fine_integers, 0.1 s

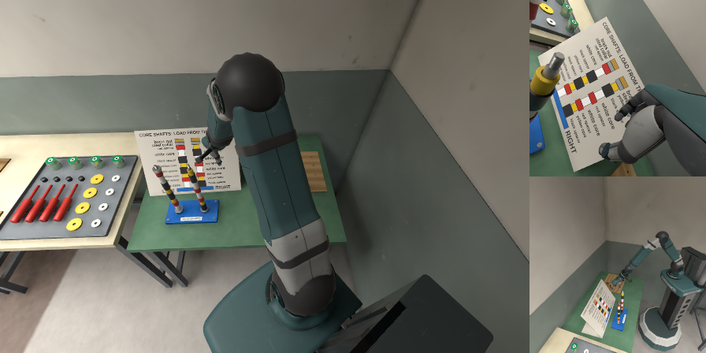R 613 -77 978, 1 -9 -100, 100 -3 1, 27, tips 14 17 124, 15 76 126, 6 43 74. Base. Head -36 52. Camera 1 129 1645, 50 -36 -78, -58 -81 0
61280,-7682,97783,22055,21336,-952,2741,1440,1734,12394,1487,7637,12558,594,4313,7416,0,0,0,-6208,9018

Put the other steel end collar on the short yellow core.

58317,-12296,95571,23441,20052,-782,2761,1456,1709,12401,1482,7616,12555,586,4337,7382,13,3,3,-6204,9018
